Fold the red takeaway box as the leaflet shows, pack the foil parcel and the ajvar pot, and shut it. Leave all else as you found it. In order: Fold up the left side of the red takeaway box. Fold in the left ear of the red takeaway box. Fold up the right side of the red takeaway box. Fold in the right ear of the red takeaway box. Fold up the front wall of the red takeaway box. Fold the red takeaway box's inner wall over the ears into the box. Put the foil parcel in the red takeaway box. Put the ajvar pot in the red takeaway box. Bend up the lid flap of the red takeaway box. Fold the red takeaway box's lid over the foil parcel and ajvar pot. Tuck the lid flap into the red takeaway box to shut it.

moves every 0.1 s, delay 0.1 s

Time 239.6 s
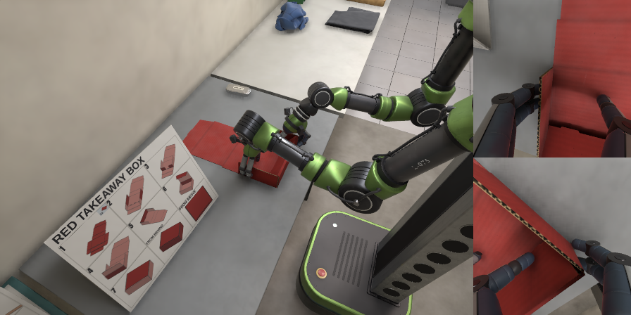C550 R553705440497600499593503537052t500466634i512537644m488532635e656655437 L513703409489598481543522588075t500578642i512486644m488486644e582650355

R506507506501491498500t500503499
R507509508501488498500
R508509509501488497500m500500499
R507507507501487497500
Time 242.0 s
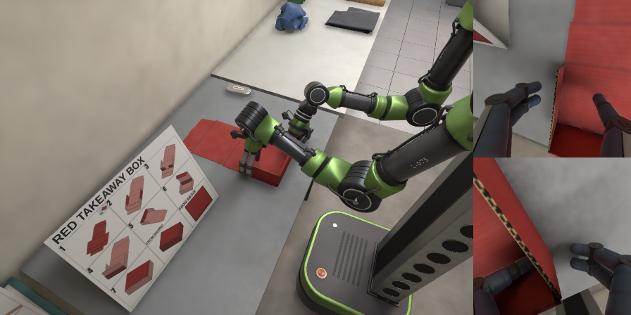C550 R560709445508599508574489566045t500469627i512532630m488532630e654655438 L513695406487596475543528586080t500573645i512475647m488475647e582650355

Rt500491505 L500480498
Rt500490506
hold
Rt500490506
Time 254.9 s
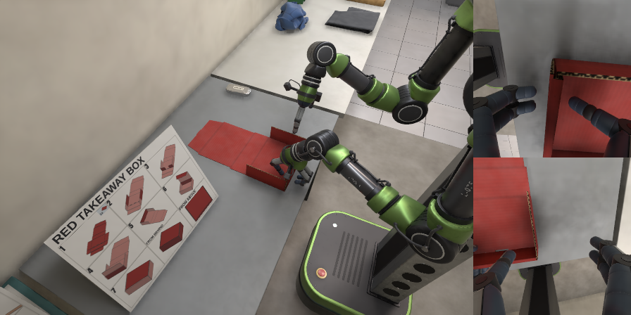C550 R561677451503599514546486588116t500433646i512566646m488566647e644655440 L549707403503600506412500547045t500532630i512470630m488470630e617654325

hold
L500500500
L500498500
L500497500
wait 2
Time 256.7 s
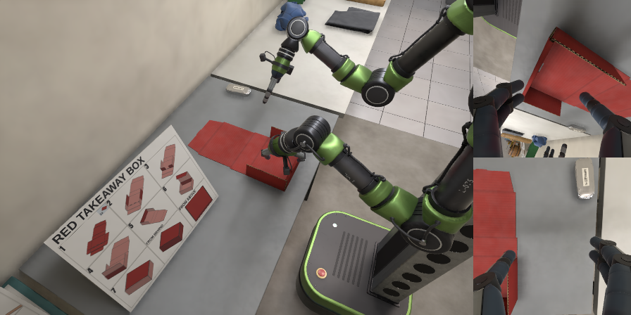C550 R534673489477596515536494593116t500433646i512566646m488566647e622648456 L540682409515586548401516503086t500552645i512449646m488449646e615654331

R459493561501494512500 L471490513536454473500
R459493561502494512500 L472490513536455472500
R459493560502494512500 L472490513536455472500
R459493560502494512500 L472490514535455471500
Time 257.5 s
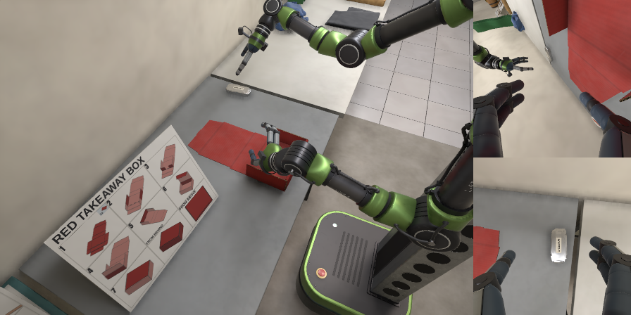C550 R507668528453587511523500597116t500433646i512566646m488566647e602626482 L520673419471525592460584465086t500552645i512449646m488449646e618654331

L473488515534456467500
L472487516534456467500
L472487518534456466500
L472487518534457465500
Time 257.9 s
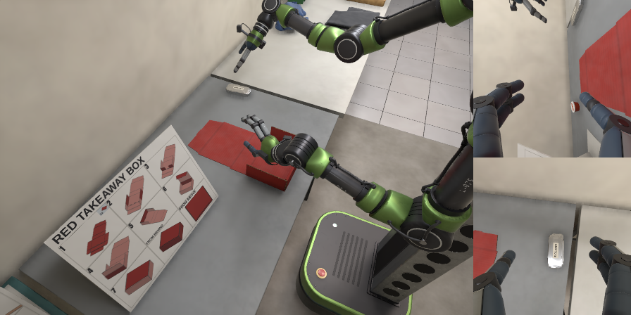C550 R506668530451587512523500597116t500433646i512566646m488566647e601625484 L509669424434509575505600492086t500552645i512449646m488449646e614655332

L472487518533457465500
L472486518533458464500
L472486518533458464500
L471485518533459463500
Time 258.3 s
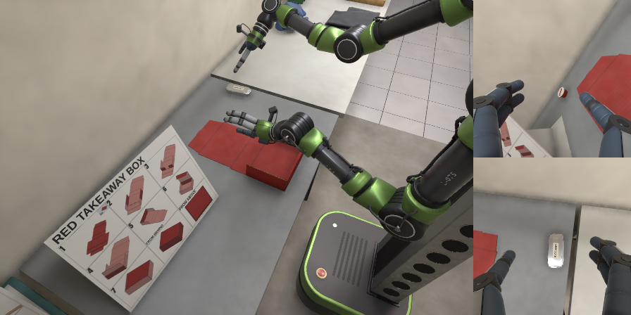C550 R506668530451587512523500597116t500433646i512566646m488566647e601625484 L499665429411518541535586538086t500552645i512449646m488449646e604655340

L471485518532459462500
L470484518532459461500
L471485516530461463500
L479488511522472473500
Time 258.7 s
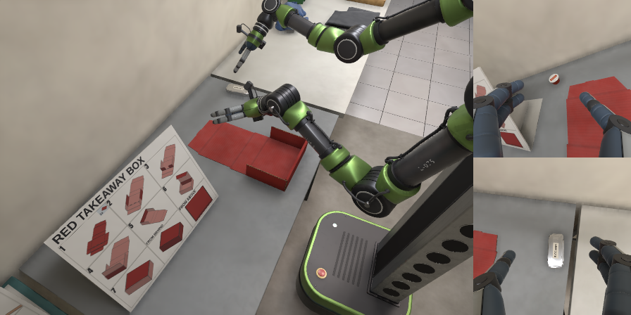C550 R506668530451587512523500597116t500433646i512566646m488566647e602625483 L489661435412546511536548580086t500552645i512449646m488449646e590652355

hold
L497498502
L500499500502498498500
hold
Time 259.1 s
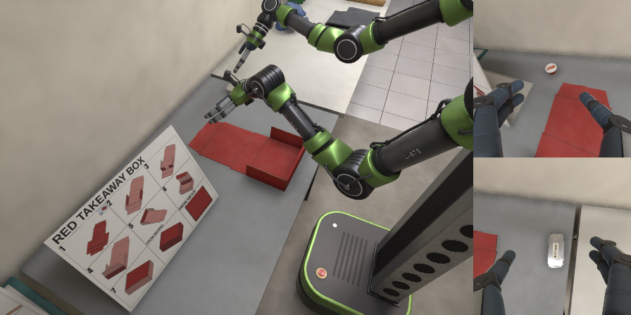C550 R506668530451587512523500597116t500433646i512566646m488566647e602625483 L484658437424565501523525594086t500552645i512449646m488449646e581648363

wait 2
Ri500501500m500501500
Rt500498500i500503500m500503500
Rt500495500i500505500m500505500
Rt500493500i500506500m500506500
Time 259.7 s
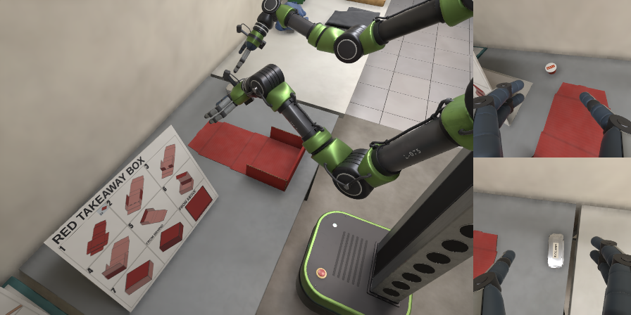C550 R506668530451587512523500597119t500432646i512568646m488568647e602625483 L484658437424565501522524594086t500552645i512449646m488449646e580648363

Ri500505500m500505500
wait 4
Lt500501500i500499500m500499500
Lt500507501i500493501m500493501
Lt500515501i500485501m500485501
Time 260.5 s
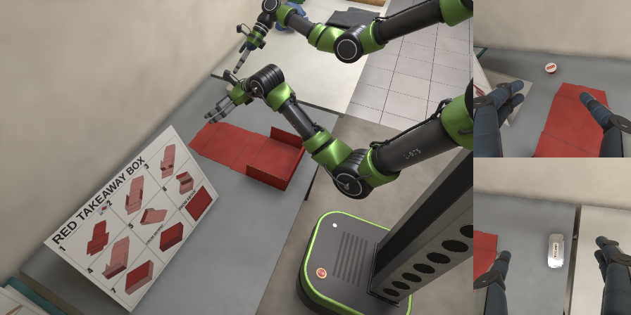C550 R506668530451587512523500597126t500425646i512574646m488574646e602625483 L484658437424565501522524594087t500552645i512448647m488448647e580648363

Lt500519501i500486501m500484501
Lt500514500i500484499m500484499
Lt500509499
hold
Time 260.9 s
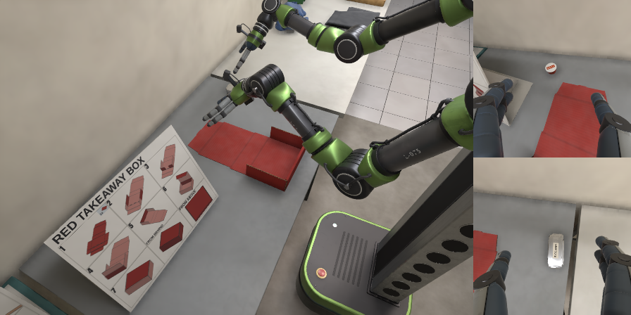C550 R506668530451587512523500597126t500425646i512574646m488574646e602625483 L484658437424565501522524594126t500572646i512429647m488428647e580648363

Lm500499500
hold
R500502500 L501502499
R500508500e499507500 L501508499e500508500
R500516499e499516500 L501517499e500517500
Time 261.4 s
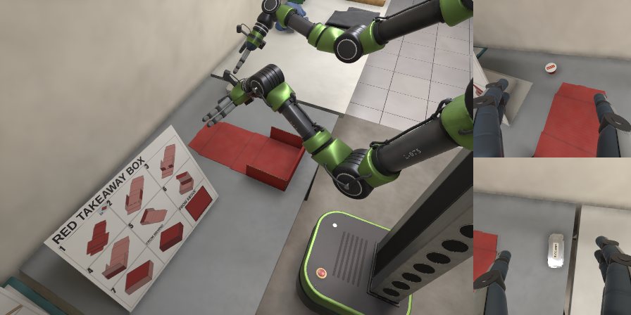C550 R506668530451587512523500597126t500425646i512574646m488574646e602625483 L484658437424565501522524594126t500575646i512426646m488426647e580648363

R501526499e500525500 L501527499e500525500
R501533499e500528500 L500534500e501528499
R501534499e500528500 L500534500e501529499
R501532500e500528500 L501532499e501528499
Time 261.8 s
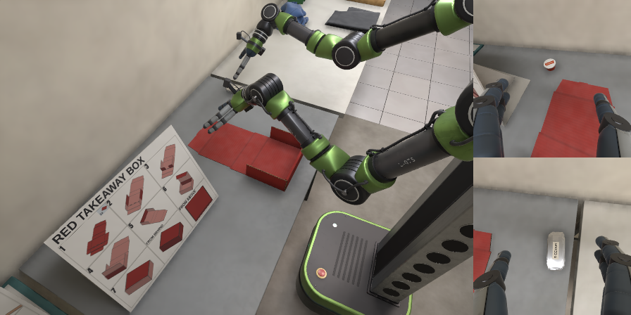C550 R505677530451587512523500597126t500425646i512574646m488574646e601631484 L484667437424565501522524594126t500575646i512426646m488426647e581654363

R501528500e500528500 L501529499e500528499
R501527499e500528500 L501527499e500528500
R500526499e500528500 L500526499e499528500
R500522499e499528500 L500522499e498528501
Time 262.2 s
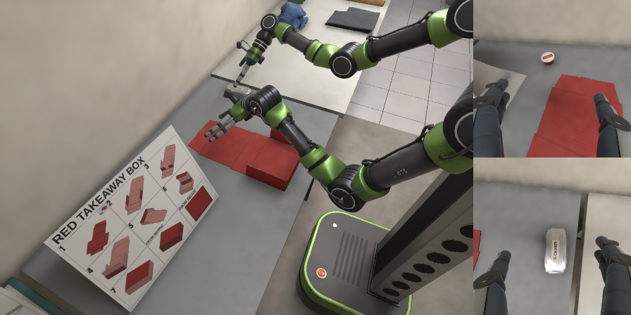C550 R506686530451587512523500597126t500425646i512574646m488574646e602640484 L484676437424565501522524594126t500575646i512426646m488426647e581664363

R500515499e499520500 L501515499e498520501
hold
hold
hold
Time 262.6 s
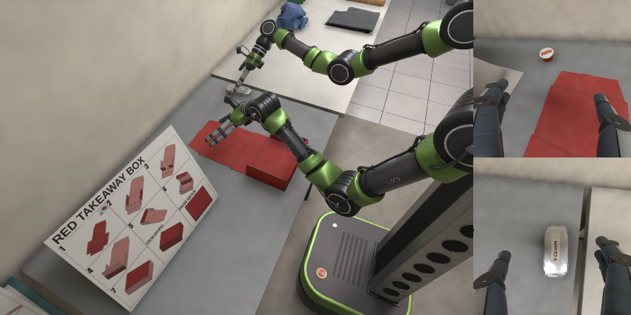C550 R505691530451587512523500597126t500425646i512574646m488574646e601648484 L484681437424565501522524594126t500575646i512426646m488426647e580671363

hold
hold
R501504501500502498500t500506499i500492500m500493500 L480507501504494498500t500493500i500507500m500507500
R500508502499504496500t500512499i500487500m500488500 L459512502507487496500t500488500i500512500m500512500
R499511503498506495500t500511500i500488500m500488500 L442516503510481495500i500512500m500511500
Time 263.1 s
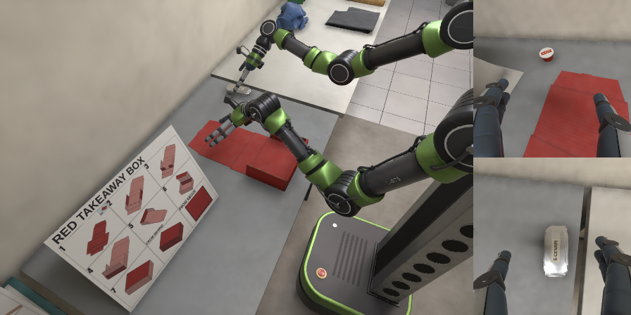C550 R506691530452587512524500597126t500427646i512572647m488572647e601648484 L483681437424565501521523595126t500574646i512427647m488428647e580671364

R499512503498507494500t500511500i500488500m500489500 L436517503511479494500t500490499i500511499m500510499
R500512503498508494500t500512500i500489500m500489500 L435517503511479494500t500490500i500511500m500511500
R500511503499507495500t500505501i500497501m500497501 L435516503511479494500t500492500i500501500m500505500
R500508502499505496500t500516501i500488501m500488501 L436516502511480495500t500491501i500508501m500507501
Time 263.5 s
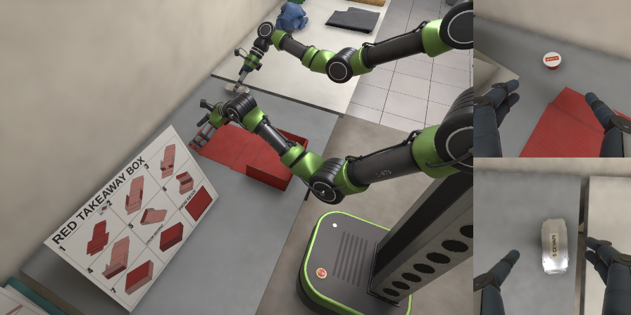C550 R505695531458590513530500595097t500442646i512556647m488557647e600645484 L464687438430571492501512599099t500559646i512443646m488443647e568663371

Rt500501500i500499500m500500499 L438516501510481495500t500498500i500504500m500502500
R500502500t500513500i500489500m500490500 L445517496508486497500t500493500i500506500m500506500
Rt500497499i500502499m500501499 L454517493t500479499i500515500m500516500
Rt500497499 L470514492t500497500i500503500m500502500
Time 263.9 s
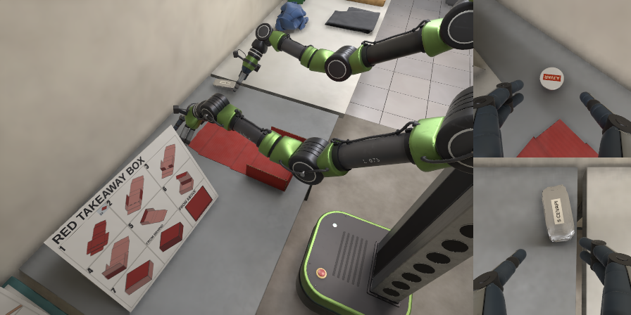C550 R505697532462591514535500594082t500451646i512549647m488551647e598644485 L444692439436576486481502598086t500552646i512449647m488448647e552650378

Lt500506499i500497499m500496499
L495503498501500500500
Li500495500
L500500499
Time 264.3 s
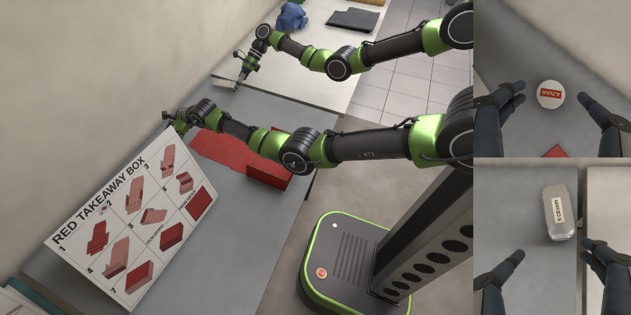C550 R505697532462591514535500594085t500448646i512551647m488551647e598644485 L436696437437576485478500597082t500550646i512451646m488450647e546644379

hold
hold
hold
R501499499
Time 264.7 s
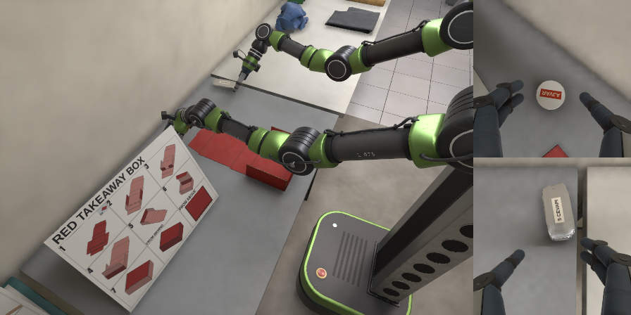C550 R505697532462591514535500594086t500448646i512551647m488551647e598644485 L436696437437576486478500598086t500552645i512449647m488449646e546644379

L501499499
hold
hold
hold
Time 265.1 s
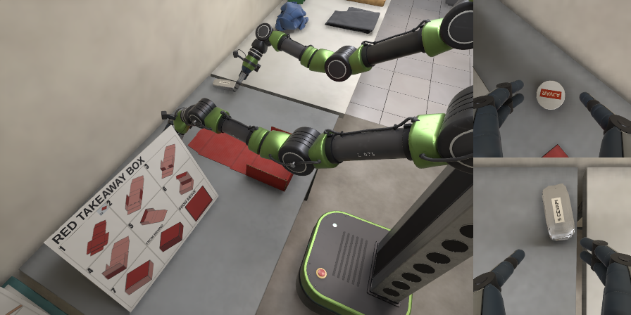C550 R505696531462591514535500594086t500448646i512551647m488551647e598644485 L436695437437576486478500598086t500552645i512449647m488449646e546644379

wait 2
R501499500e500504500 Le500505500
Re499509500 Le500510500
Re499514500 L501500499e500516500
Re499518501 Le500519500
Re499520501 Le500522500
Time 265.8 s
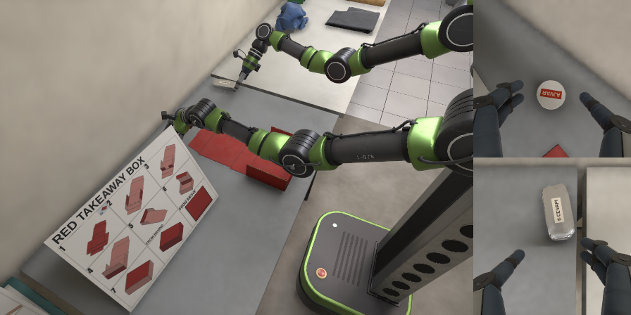C550 R505696532462591514535500594086t500448646i512551647m488551647e598647485 L436696437437576486478500598086t500552645i512449647m488449646e546647379

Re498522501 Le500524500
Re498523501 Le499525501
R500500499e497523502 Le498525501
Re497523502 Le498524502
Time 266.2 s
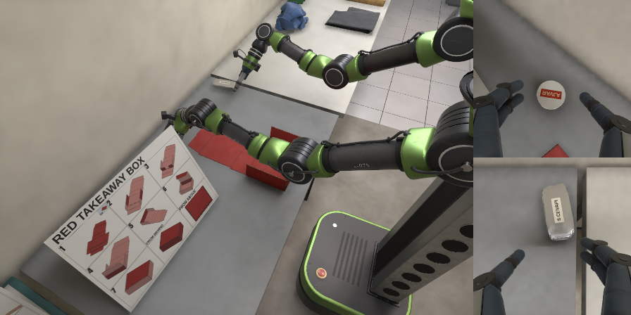C550 R505696532462591514535500594086t500448646i512551647m488551647e598654485 L436696437437576486478500598086t500552645i512449647m488449646e547654379

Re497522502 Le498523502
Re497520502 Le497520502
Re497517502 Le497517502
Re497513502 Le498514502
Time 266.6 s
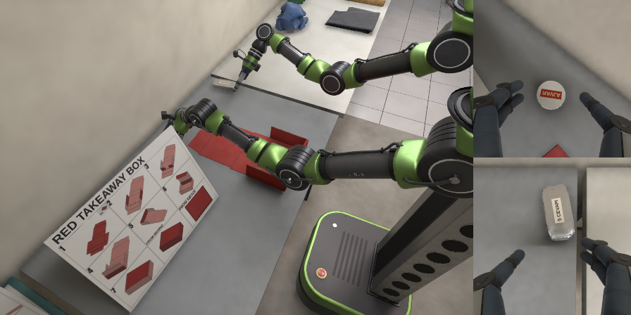C550 R505696531462591514535500594086t500448646i512551647m488551647e597661485 L436695437437576486478500598086t500552645i512449647m488449646e546662379

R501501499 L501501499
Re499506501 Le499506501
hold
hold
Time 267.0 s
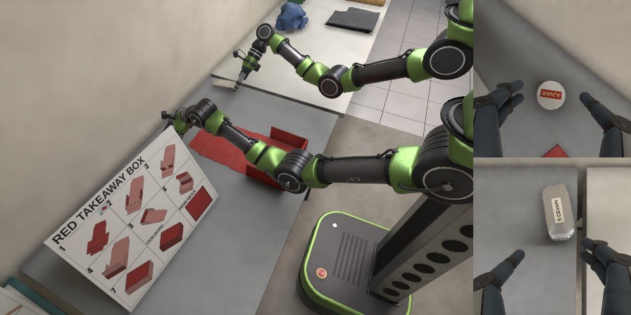C550 R505696531462591514535500594086t500448646i512551647m488551647e597665486 L436695437437576486478500598086t500552645i512449647m488449646e546666379

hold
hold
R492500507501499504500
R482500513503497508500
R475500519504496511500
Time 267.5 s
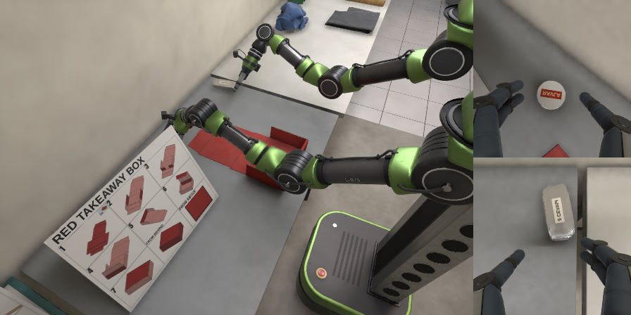C550 R505696532461591514534500594086t500448646i512551647m488551647e597665486 L436695437437576486478500598086t500552645i512449647m488449646e546667379

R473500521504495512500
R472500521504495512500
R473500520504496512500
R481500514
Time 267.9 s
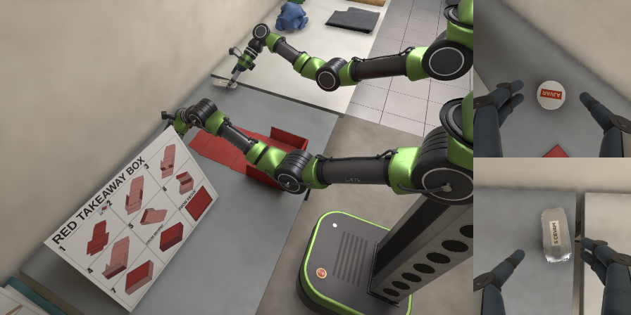C550 R496696538450585515530500596086t500448646i512551647m488551647e594658490 L436695437437576486478500598086t500552645i512449647m488449646e546667379

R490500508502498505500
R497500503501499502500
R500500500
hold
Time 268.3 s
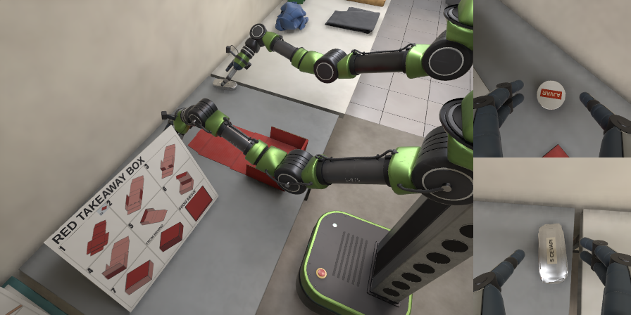C550 R491696542443581516527500596086t500448646i512551647m488551647e591652493 L436695437437576486478500598086t500552645i512449647m488449646e546667379

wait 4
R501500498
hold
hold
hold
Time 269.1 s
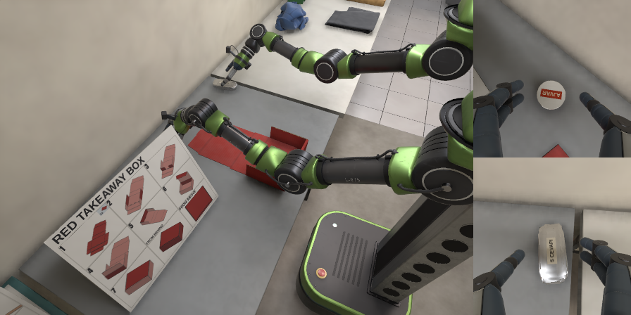C550 R491696542443581516527500596086t500448646i512551647m488551647e592652493 L436696437437576486478500598086t500552645i512449647m488449646e546667379

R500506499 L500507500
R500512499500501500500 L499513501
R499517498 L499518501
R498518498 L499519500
